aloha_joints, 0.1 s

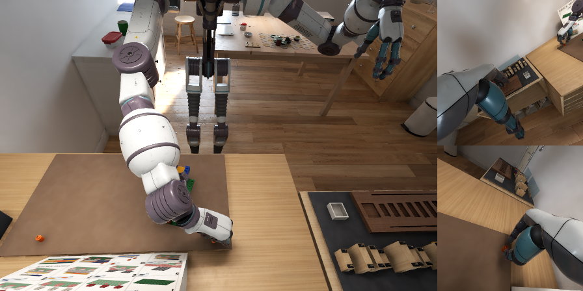R joints 87 9 -84 30 113 -57 -67, 909 -9 54, 0 0 -100, 27 96 0, 8, tips 21 38 153, 23 78 155, 9 54 93. L joints 9 60 45 127 71 -100 14, 455 544 412, 0 0 -100, -100 0 0, 119, tips 21 13 152, 30 -130 154, 6 -130 154. Torso joints 530. Base. Camera 1140 -51 748, -66 9 -74, 6 100 6
[0.151, 1.040, 0.783, 2.217, 1.238, -1.752, 0.241, 1.00, 0.021, 0.013, 0.152, 0.030, -0.130, 0.154, 0.006, -0.130, 0.154, 1.514, 0.156, -1.465, 0.525, 1.968, -0.988, -1.172, 0.07, 0.021, 0.038, 0.153, 0.023, 0.078, 0.155, 0.009, 0.054, 0.093, 0.530, 0.000, 0.000, 0.000]

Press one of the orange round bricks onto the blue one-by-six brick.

[0.151, 1.040, 0.782, 2.217, 1.238, -1.751, 0.241, 1.00, 0.021, 0.013, 0.152, 0.030, -0.130, 0.154, 0.006, -0.130, 0.154, 1.514, 0.156, -1.465, 0.525, 1.968, -0.987, -1.171, 0.07, 0.021, 0.037, 0.153, 0.023, 0.078, 0.155, 0.009, 0.054, 0.093, 0.530, 0.000, 0.000, 0.000]
